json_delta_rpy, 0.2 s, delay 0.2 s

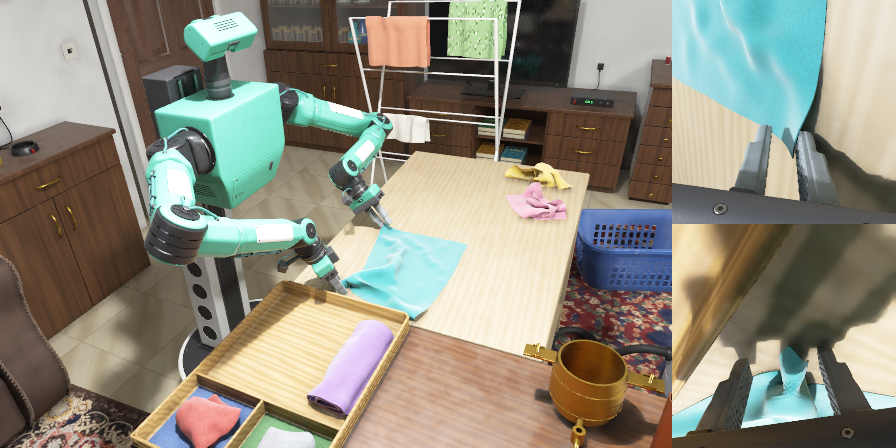R 479 -144 800, 32 32 -89, -71 70 0, 54. L 471 189 810, 64 5 -77, -77 4 -64, 21. Base. Camera 1064 -1143 1668, -43 75 -51, 88 47 -7

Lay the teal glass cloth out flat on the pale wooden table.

{"right": {"position": {"x": -2.5, "y": -3.0, "z": 12.7}, "rotation": {"roll": -0.7, "pitch": 1.0, "yaw": 0.0}}, "left": {"position": {"x": -6.7, "y": -0.4, "z": 10.0}, "rotation": {"roll": -0.4, "pitch": 2.5, "yaw": 0.3}, "grip": 0.27}}
